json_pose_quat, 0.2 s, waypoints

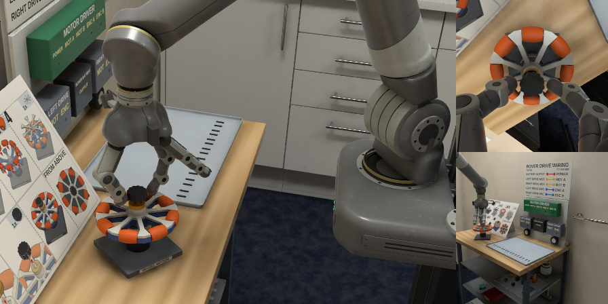R 515 151 939, 0 0 -100, -70 -72 0, 42, tips 0 -33 176, 30 125 157, 0 32 178, -30 125 157. Camera 221 1160 1640, 12 -85 -51, -99 -16 5
{"arm": {"position": [0.515, 0.151, 0.939], "rotation": [0.000, -0.926, 0.377, 0.001], "gripper": 0.042, "thumb": [0.000, -0.033, 0.176], "index": [0.030, 0.125, 0.157], "middle": [0.000, 0.032, 0.178], "ring": [-0.030, 0.125, 0.157]}}

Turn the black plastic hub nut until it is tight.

{"arm": {"position": [0.515, 0.151, 0.946], "gripper": 0.051, "thumb": [0.000, -0.040, 0.176], "middle": [0.000, 0.038, 0.178], "ring": [-0.030, 0.124, 0.158]}}
